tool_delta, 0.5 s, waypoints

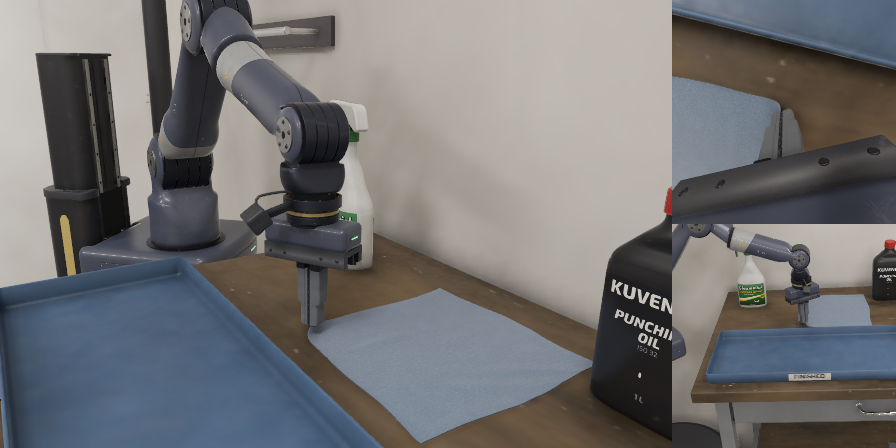R -28 305 638, -1 100 -4, -88 1 48, 2. Camera 334, 0 28 96, 100 0 0

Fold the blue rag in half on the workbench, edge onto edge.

R490455451512516525498
